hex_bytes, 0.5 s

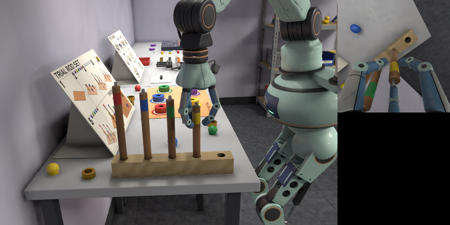R 58 287 696, 0 100 0, 35 0 -94, 30, tips 0 -23 146, 20 12 146, -20 12 146. Base. Camera 433, -1 35 94, 100 4 0

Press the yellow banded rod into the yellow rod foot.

7FE7FF82B800800800F738008767D47617A17B789A7AD7B7800800800
